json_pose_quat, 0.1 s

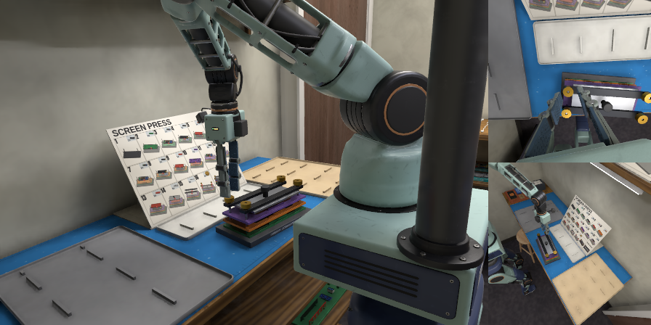R 415 -63 131, 0 0 -100, 21 -98 0, 37. Base. Camera -140 562 430, 60 -75 -28, -79 -62 -5
{"arm": {"position": [0.415, -0.063, 0.131], "rotation": [0.002, -0.995, -0.104, 0.002], "gripper": 0.037}, "base": [0.000, 0.000, 0.000]}

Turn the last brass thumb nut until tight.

{"arm": {"position": [0.408, -0.075, 0.143], "rotation": [0.001, -0.940, -0.341, 0.002]}}
